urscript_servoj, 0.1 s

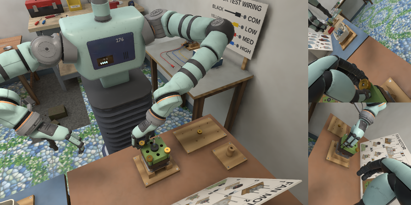R joints 42 86 -27 122 122 -70 3, 422 -254 212, 0 0 -100, 51 86 0, 65, tips 12 1 104, 20 78 105, 5 79 105. L joints 100 41 -98 99 119 -36 -14, 445 -33 122, 1 1 -100, -2 100 1, 10, tips 12 -28 104, 21 -52 106, 5 -48 105. Torso joints 244. Base. Camera 833 -146 664, -69 30 -66, 43 90 -5
servoj([0.7262, 1.5030, -0.4637, 2.1213, 2.1229, -1.2209, 0.0493]) # right
rq_move(50) # right
set_thumb([0.012, 0.001, 0.104]) # right
set_index([0.020, 0.078, 0.105]) # right
set_middle([0.005, 0.079, 0.105]) # right
servoj([1.7467, 0.7149, -1.7190, 1.7292, 2.0820, -0.6255, -0.2387]) # left
rq_move(224) # left
set_thumb([0.012, -0.028, 0.104]) # left
set_index([0.021, -0.052, 0.106]) # left
set_middle([0.005, -0.048, 0.105]) # left
set_torso([0.244])
set_base([0.000, 0.000, 0.0000])

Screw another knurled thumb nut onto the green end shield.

servoj([0.7269, 1.5026, -0.4638, 2.1191, 2.1246, -1.2222, 0.0479]) # right
set_index([0.020, 0.079, 0.105]) # right
set_middle([0.005, 0.078, 0.105]) # right
servoj([1.5825, 0.6318, -1.4834, 1.5134, 2.4313, -1.0966, -0.7631]) # left
rq_move(229) # left
set_thumb([0.012, -0.028, 0.105]) # left
set_index([0.020, -0.048, 0.105]) # left
set_middle([0.005, -0.047, 0.105]) # left
set_base([0.000, 0.000, 0.0002])
